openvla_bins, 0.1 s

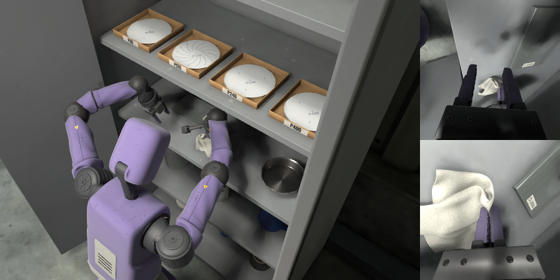R -5 -24 1462, -16 28 95, -33 -92 22, 3. L -176 -89 1451, 34 52 78, 61 -75 24, 37. Camera 1110, 0 -66 -75

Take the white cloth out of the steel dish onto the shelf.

128 128 128 128 128 128 89 128 128 128 128 128 128 137
